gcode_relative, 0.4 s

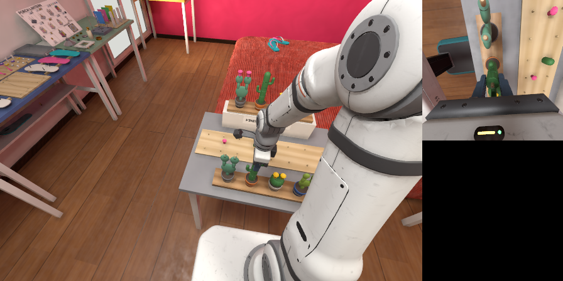R 395 55 162, 0 -1 -100, 100 -5 0, 27. Base. Camera -1 162 752, 63 10 -77, 16 -99 0

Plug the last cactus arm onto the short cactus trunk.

G91 G1 X0.0 Y-0.1 Z-0.9 A0.0 B0.0 C0.0 S43.1
